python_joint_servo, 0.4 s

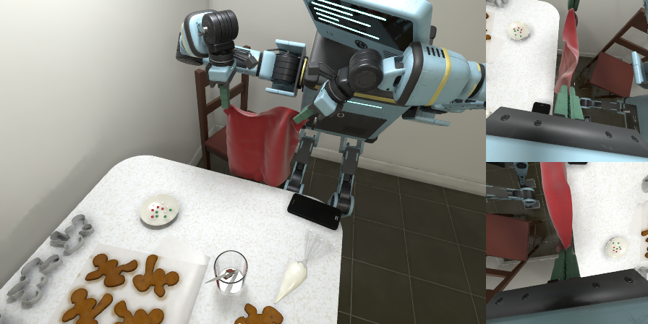R joints 157 77 -84 119 118 -113 134, 373 -371 269, 4 8 -100, 99 9 5, 2. L joints 159 9 -94 99 -49 52 -13, 380 -153 275, -9 -57 -81, -99 15 0, 2. Torso joints 276. Camera 1030 -127 722, -68 -19 -70, -30 95 4
right.servo_j([2.743, 1.347, -1.461, 2.081, 2.058, -1.976, 2.344])
right.gripper.move(0.002)
left.servo_j([2.773, 0.154, -1.634, 1.730, -0.858, 0.909, -0.225])
left.gripper.move(0.002)
torso.move(0.276)

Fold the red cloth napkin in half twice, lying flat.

right.servo_j([2.678, 1.422, -1.510, 2.167, 1.977, -1.904, 2.342])
right.gripper.move(0.003)
left.servo_j([2.705, 0.051, -1.632, 1.726, -1.047, 1.049, -0.023])
left.gripper.move(0.000)
torso.move(0.277)
